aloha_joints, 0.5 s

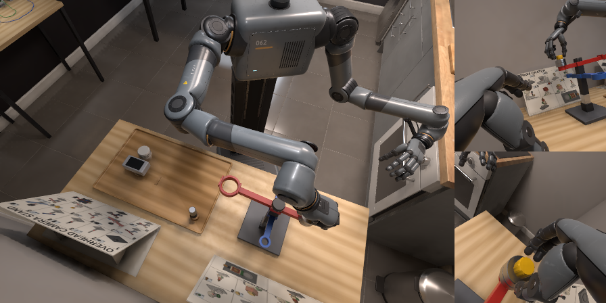R joints 70 41 -52 85 87 -68 -14, 650 -22 318, -2 -2 -100, 41 91 -3, 44, tips 17 17 124, 26 77 125, 6 77 125, -13 40 66. L joints 7 19 39 95 93 -96 -43, 494 353 208, 15 -73 -67, -68 41 -60, 96, tips 17 13 122, 29 -106 123, 6 -107 125, -18 -107 121. Torso joints 744. Base. Camera 795 -291 976, -50 9 -86, 16 99 1
[0.115, 0.331, 0.677, 1.660, 1.632, -1.679, -0.743, 1.00, 0.017, 0.013, 0.122, 0.029, -0.106, 0.123, 0.006, -0.107, 0.125, -0.018, -0.107, 0.121, 1.221, 0.722, -0.910, 1.480, 1.521, -1.188, -0.238, 0.46, 0.017, 0.017, 0.124, 0.026, 0.077, 0.125, 0.006, 0.077, 0.125, -0.013, 0.040, 0.066, 0.744, 0.000, 0.000, 0.000]

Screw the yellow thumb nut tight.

[0.112, 0.329, 0.676, 1.668, 1.631, -1.678, -0.740, 1.00, 0.017, 0.013, 0.122, 0.029, -0.106, 0.123, 0.006, -0.107, 0.125, -0.018, -0.107, 0.121, 1.397, 0.434, -0.826, 0.856, 1.817, -1.614, -1.180, 0.33, 0.017, 0.024, 0.124, 0.025, 0.068, 0.125, 0.006, 0.069, 0.125, -0.013, 0.040, 0.066, 0.744, 0.000, 0.000, 0.000]
